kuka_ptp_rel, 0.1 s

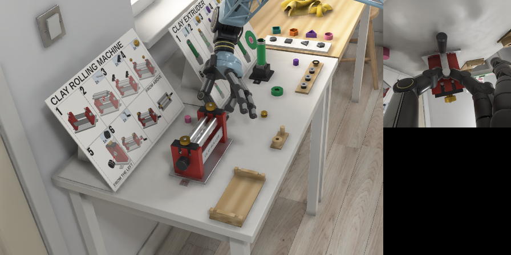R joints 20 71 -34 75 71 91 134, 724 -304 74, 15 73 -66, -89 40 24, 9, tips 0 -19 175, 30 95 176, 0 13 176, -30 95 176. Torso joints 529. Base. Camera 707 914 917, 7 -80 -59, -100 -1 -9

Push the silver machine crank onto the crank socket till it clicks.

PTP_REL {A1 0.30, A2 0.11, A3 -0.01, A4 -0.27, A5 -0.13, A6 0.16, A7 -0.04}
GRIP(0.0)
